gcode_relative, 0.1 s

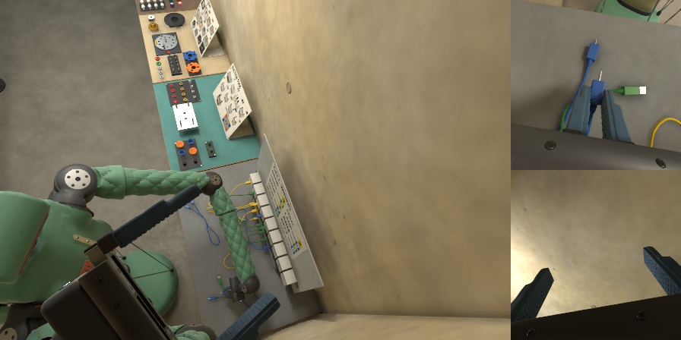R 636 -126 2210, 77 64 0, 59 -72 -36, 110. L 646 -86 926, -49 -9 -86, -19 98 0, 15. Base. Camera 636 -172 2463, 9 45 -89, 100 -1 10

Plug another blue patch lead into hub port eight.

T1 G91 G1 X-0.1 Y1.0 Z0.1
T2 G91 G1 X5.9 Y6.6 Z3.3 A-0.4 B-0.2 C7.0 S0.3
